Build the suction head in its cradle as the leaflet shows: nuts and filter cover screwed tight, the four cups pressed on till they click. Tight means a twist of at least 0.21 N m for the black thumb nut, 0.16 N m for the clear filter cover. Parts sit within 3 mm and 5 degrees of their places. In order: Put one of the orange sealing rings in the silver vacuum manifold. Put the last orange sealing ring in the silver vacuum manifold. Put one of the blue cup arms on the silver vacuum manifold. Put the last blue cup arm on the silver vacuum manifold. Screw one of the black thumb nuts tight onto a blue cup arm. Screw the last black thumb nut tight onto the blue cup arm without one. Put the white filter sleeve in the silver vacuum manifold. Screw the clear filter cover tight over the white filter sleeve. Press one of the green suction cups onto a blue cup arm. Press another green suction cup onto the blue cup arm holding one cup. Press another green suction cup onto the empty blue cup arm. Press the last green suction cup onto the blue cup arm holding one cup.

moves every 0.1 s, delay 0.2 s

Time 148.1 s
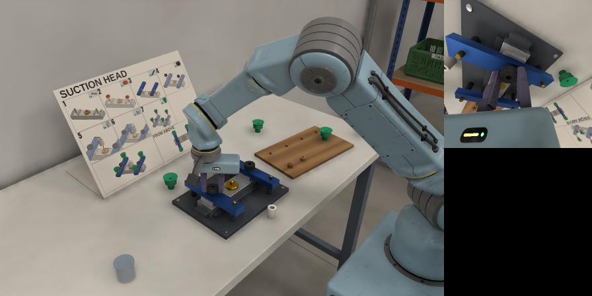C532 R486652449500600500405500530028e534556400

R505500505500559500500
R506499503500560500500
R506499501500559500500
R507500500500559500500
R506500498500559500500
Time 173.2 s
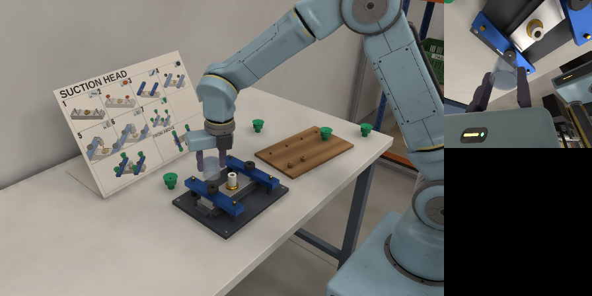C532 R498635455499600500590500543041e563537436

R516514520500486499500
R508519509
R502513502
hold
R500500500
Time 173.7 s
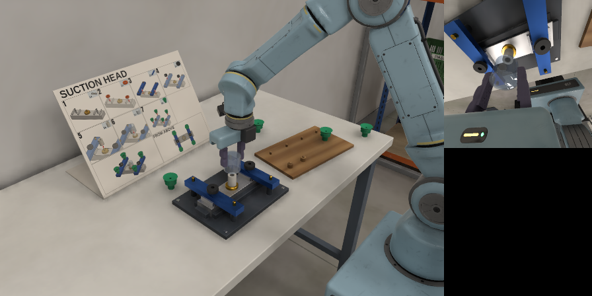C532 R506641464500600500579500562041e566538442

hold
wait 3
R500510500
R500520499
R499522499
R499517499e489506502
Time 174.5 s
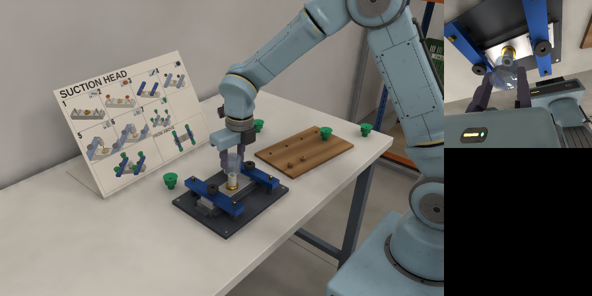C532 R506644464500600500579500562041e564540444

R499511500
R499508500500502501500
R501506498500511501500
R503504495500524500500
R503503492500539500500
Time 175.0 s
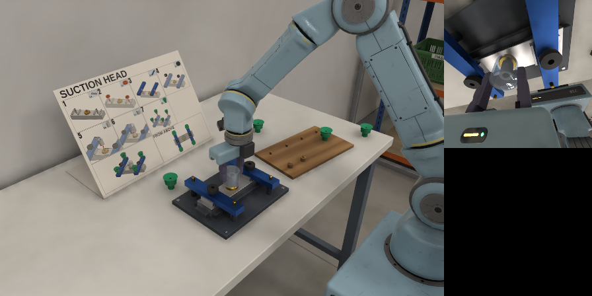C532 R506651463500600500581500559041e560542444

R502503490500551500500
R500502489500556500500
R498501489500558500500
R496501490499557500500e488501476
R495502491499556500500
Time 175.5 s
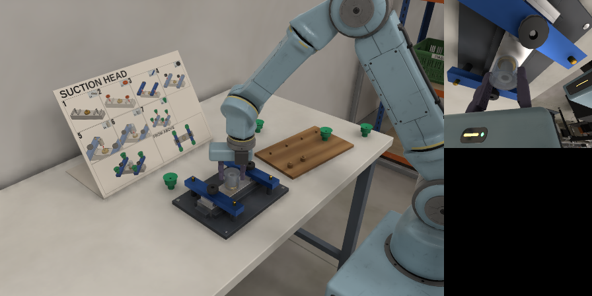C532 R507652459500600501597500477041e556541434

R493502492500557500500
R492502493500557500500
R491502495499558500500
R491502498499557500500
R491501501499558500500
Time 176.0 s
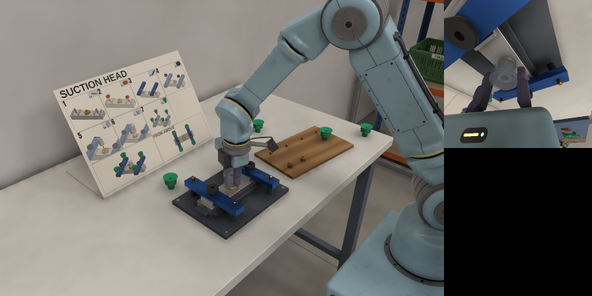C532 R503652455500600501525501403041e549543423

R491501503500558500500e483511480
R492501506500558500500e482512480
R492500508499558500500e482514482
R494501509500558500500e483514484
R496501510500557500500e484514485
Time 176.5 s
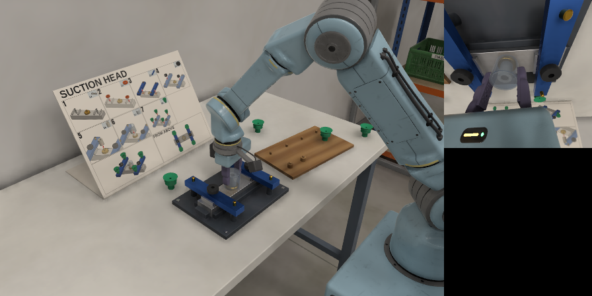C532 R498653457500600500426500433041e540548413

R498501510500557500500e484515485
R500501510500557500500e484517484
R503501510500557500500
R504501509500557500500
R506502508500557500500
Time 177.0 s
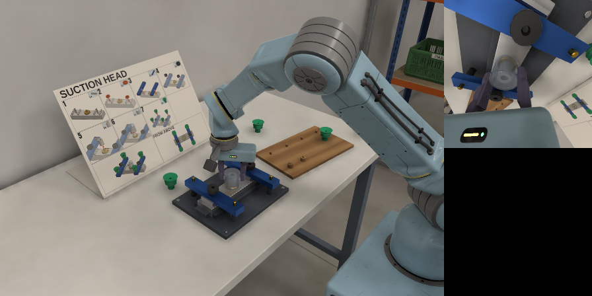C532 R497653462500600499406500535041e532557404

R508502507501557500500
R509502504501557500500e484524480
R509502502500557500500e484526479
R510502500500557500500
R510502498500558500500
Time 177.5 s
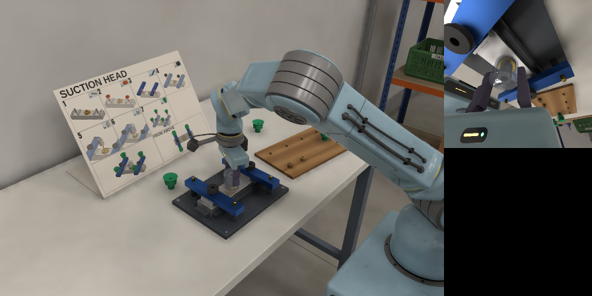C532 R501653465500600500487500599041e524568395

R509502495500557499500
R508502494500557499500
R506502492500557500500
R504503492500553500500
R502503494500533500500
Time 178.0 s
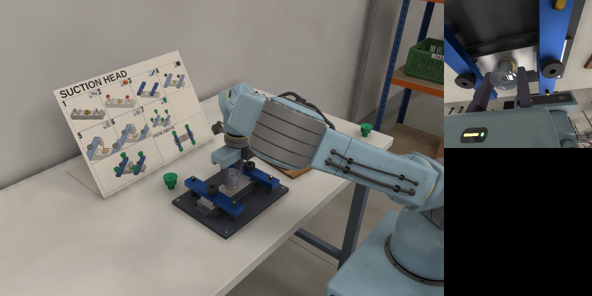C532 R506653463499600500582500557041e518582384

R500502498500512500500
hold
hold
R500503500500500500515
R500503500500500500511
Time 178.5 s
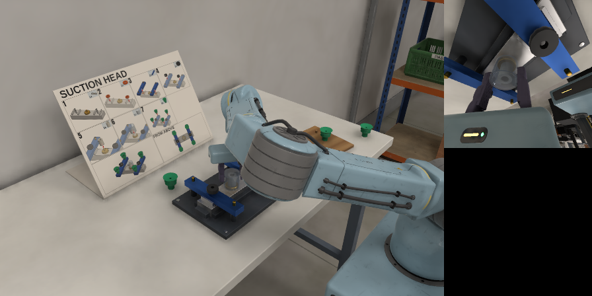C532 R507653461499600501598500520041e517587381

R499502500
hold
hold
R502500501
R503499502500495499500
R501499506500474499500
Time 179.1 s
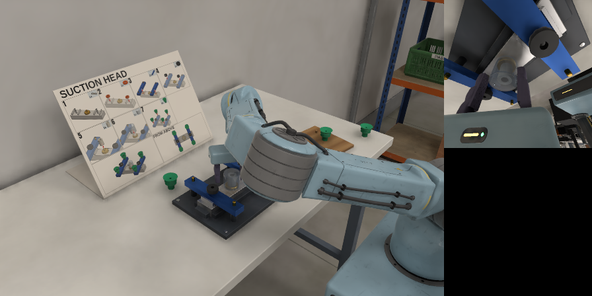C532 R507653461499600501598500519052e517588381

R497500509499452500500e507475518
R494500510499443500500
R491500509500442500500
R489500506500442500500
R487500504500440500500
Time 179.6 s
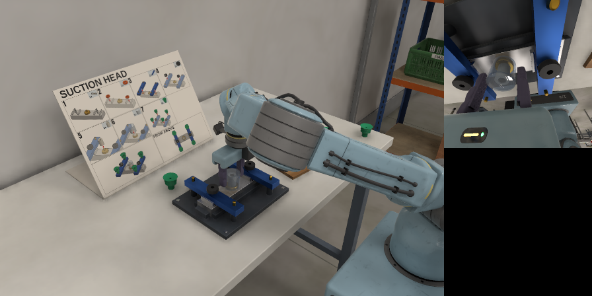C532 R505653466500600500553500585052e521575390

R487499501500440500500
R488499498500442500500
R488499495500441500500e513480516
R490499493499441500500e512482515
R492499490499442500500
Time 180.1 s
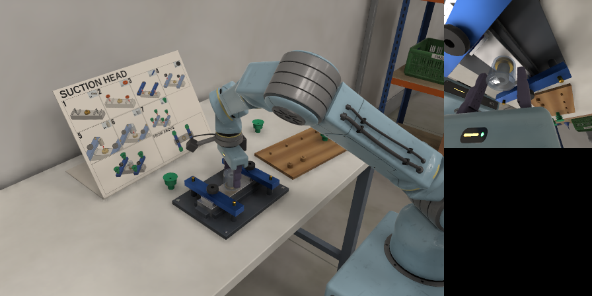C532 R499653466500600500445500584052e528562401

R494500489500441500500
R497500487500441500500
R499499486500442500500
R502499487500442500500
R504500489500441500500
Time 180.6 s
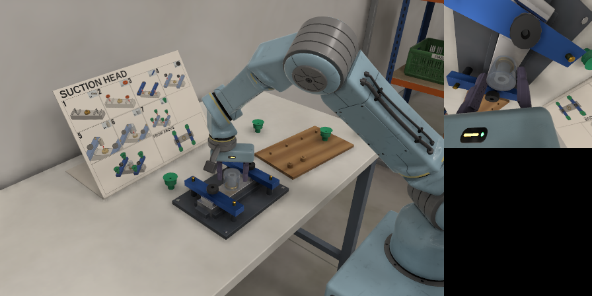C532 R496653459500600500401500487052e536552409

R507501491500442500500e515488514
R509500492500442500500e515489514
R510499493500441500500e516488516
R512499496500442500500
R514500499500441500500
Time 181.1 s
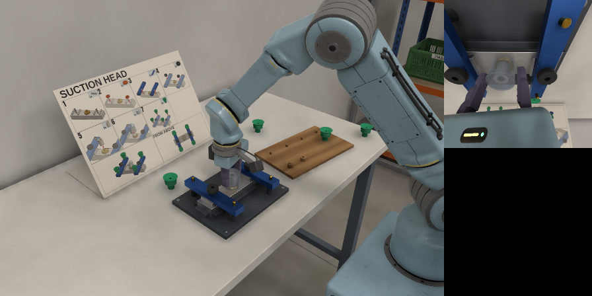C532 R499653454500600500469500405052e545545418

R514500502500441500500
R512500505500441500500
R510499508500442500500
R508499510500444500500e511498520
R506500512500444500500e510499520
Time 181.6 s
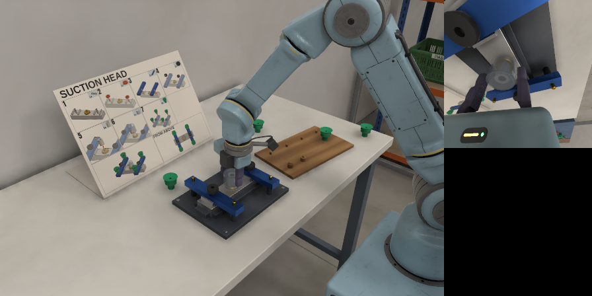C532 R506653456500600500573500431052e554541430

R504501512500444500500e509501521
R502500513500443500500
R497500511500444500500
R493501510499443500500
R494501506499462500500
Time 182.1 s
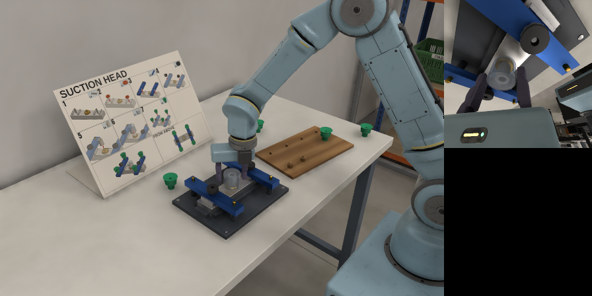C532 R508653462500600501595500532052e559542441

R498500502500486500500
hold
hold
R500500500500501500485
R500500500
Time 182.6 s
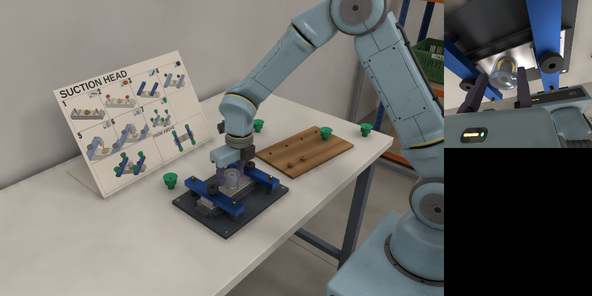C532 R506653464500600500578500562052e560543446

hold
hold
R500500500500502500500
R501500496500520500494
R502500492500543500500
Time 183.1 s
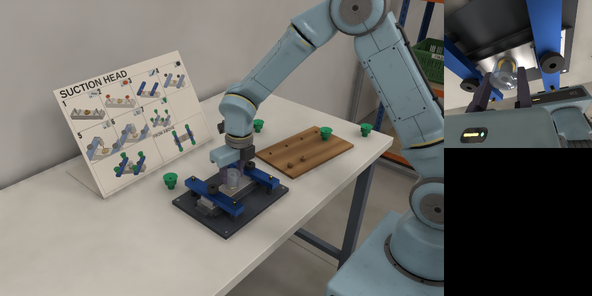C532 R506653464500600500579500561041e560543446

R501500489500555500500e492496476
R499500488500557500500e491497475
R497500488500558500500e490498476
R496500488500558500500e490499477
R493500490500558500500e489501478
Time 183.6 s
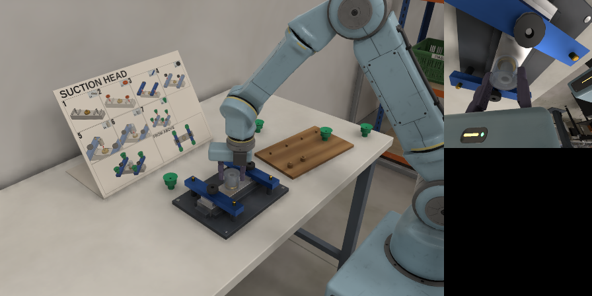C532 R507653459500600500595500469041e556541435

R492500491500558500500e488503478
R490500493500558500500e487504478
R489500495500559500500e486505478
R489500497500558500500e485507479
R489500499500558500500
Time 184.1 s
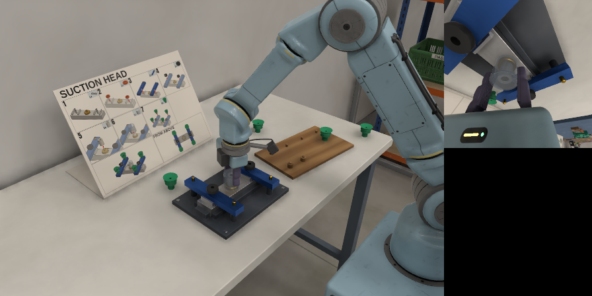C532 R503653455500600500516500401041e549543423

R490500502500557500500
R491499504500559500500
R493499506500559500500
R494500508500558500500e483514480
R497500509500558500500
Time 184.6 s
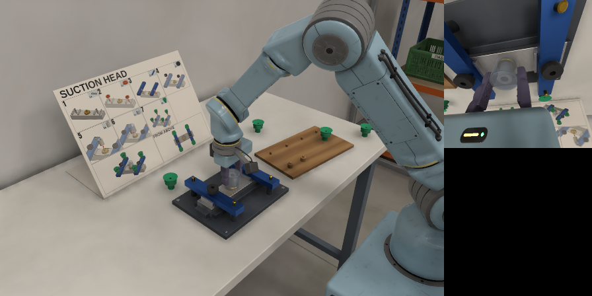C532 R498653457500600500419500441041e541548414

R499501510500558500500
R501501509500558500500
R503501509500557500500
R505501508500557500500e484519482
R507501507500558500500e484521481
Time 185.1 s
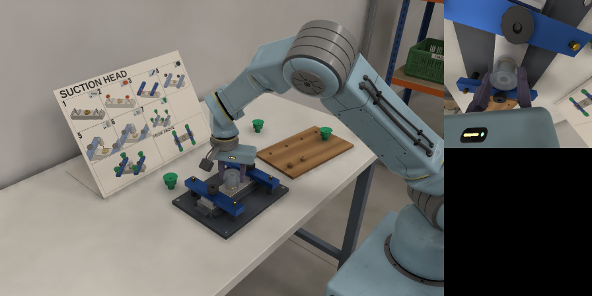C532 R497653462500600500411500545041e532556405

R509500505500557500500e485521482
R510500504500558500500
R511500501500558500500
R511500499500557500500
R510500496499558500500
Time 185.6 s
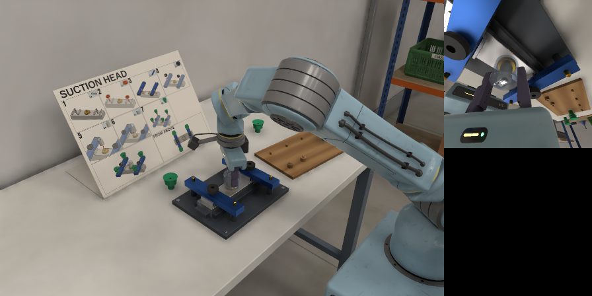C532 R502653465499600500500500600041e524568394

R510500494499557500500
R508500492500558500500e489530478
R507500490500556500500e489533479
R505501491499544500500
R502501493499526500500
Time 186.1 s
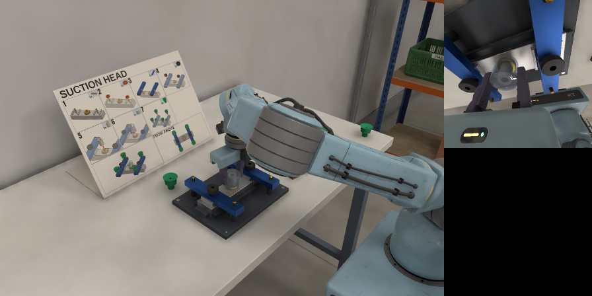C532 R507653463500600501588500547042e518583384

R501501496499514500500
R500501498500508500500
R500501499499505500500
hold
hold
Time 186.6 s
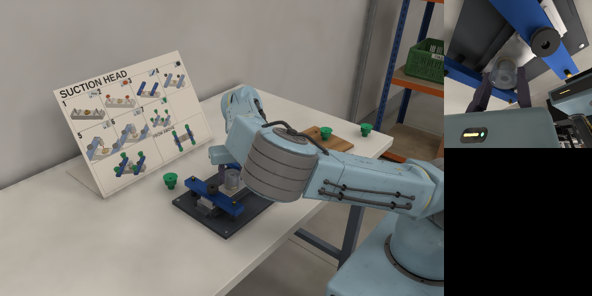C532 R507653461500600501598500521041e517588381

R500501499500501500514
R500501499500501500513
hold
hold
R500497500
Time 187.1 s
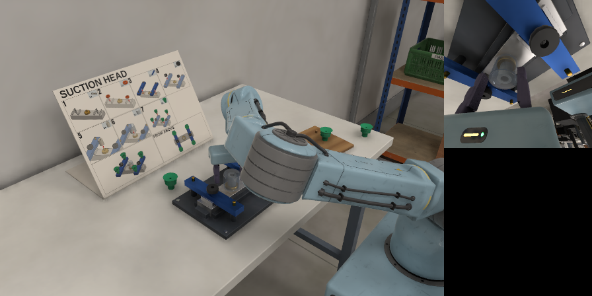C532 R507653461500600501598500520054e517588381

R501488500
R505478504
R514471511
R524474520499494500500
R534485530500482500500
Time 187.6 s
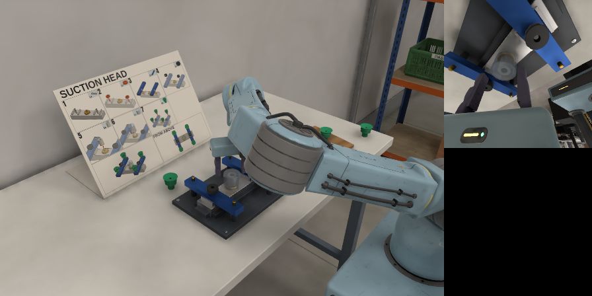C532 R510645463500600501598500520054e519581382

R540497537500475499500
R544501539500475499500
R546502538500478500500
R548503536500479500500
R549504537500479500500
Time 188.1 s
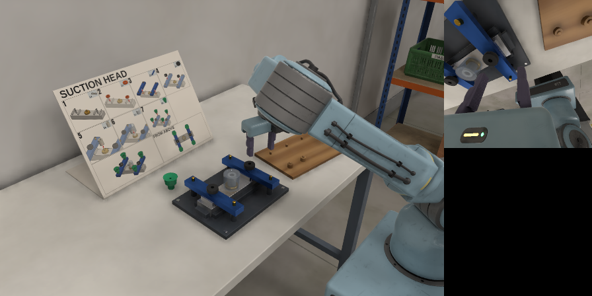C532 R532641482500600500583500556054e525565404

R548502538500479500500
R548501538500479500500
R547502537500479500500
R547502538500479500500
R545502538500480500500
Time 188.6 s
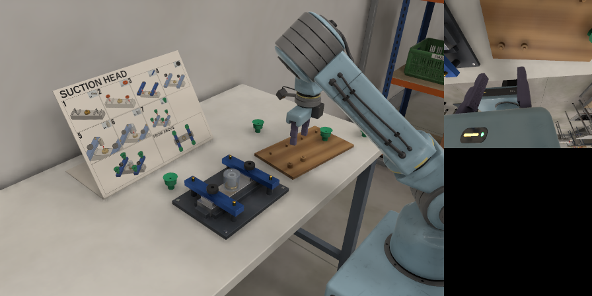C532 R559643502499600500554501584054e537555433

R546502538501479500500
R545503537501479500500
R545503536500479500500
R546503535500480499500e530506540
R547502535501479500500e531507538
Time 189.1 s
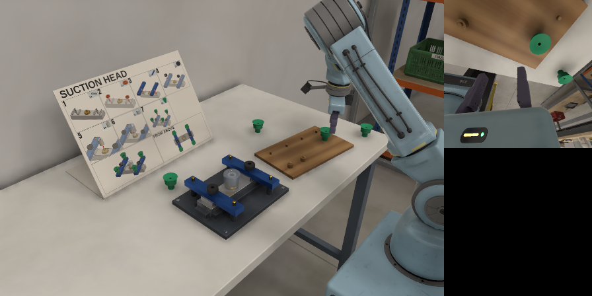C532 R584645522499600500516500599054e554553458

R547502536500478500500e535508538
R545505536500479500500
R541512534500482500500
R531518526501487500500
R516520514501493500500
